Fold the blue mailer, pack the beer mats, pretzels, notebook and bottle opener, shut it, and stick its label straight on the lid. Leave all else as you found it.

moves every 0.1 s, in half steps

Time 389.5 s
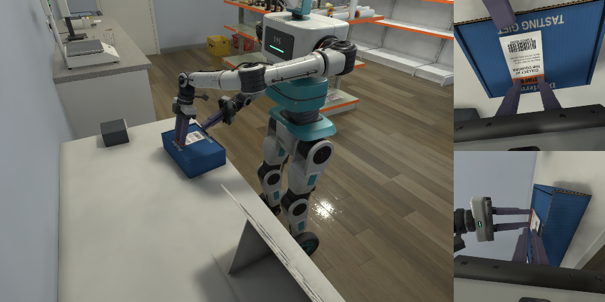C536 R470661517429518432516598510008e569645618 L447667498479597486554500416039e519585463

hold
hold
R500496509500498500500 L498504499
R501490518500496500500 L498498499
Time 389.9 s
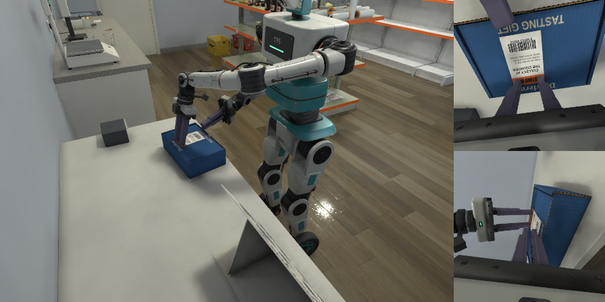C536 R470660518430518431516598510008e569645619 L447666498479597486554499416040e519585463

R501484527500494500500 L500492500
R501478533503492499500 L505488504
R498476536503492499500 L513488510
R493480541503490499500 L520492513
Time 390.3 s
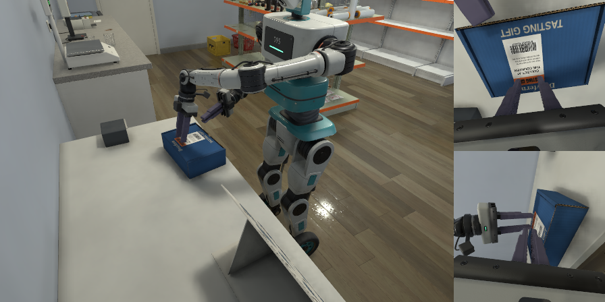C536 R470655526434520427516598512008e563641632 L448664499479597486554500416040e519583462

R492482544503490499500 L524498515e502488490
R492482544502490501500 L523502517
R489484545502490501500 L520506513
R488484547503490499500 L514508508
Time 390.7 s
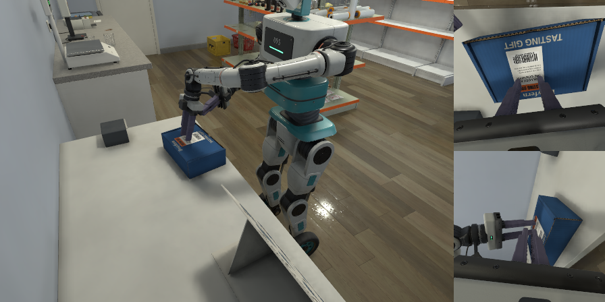C536 R468651536441522423515598516008e552631648 L453665502479597486554499416040e520582460

R489486545503490499500 L509512504
R485486544503490499500 L506512502
R484486543503490499500 L502510501
R484486543502490501500 L500506500
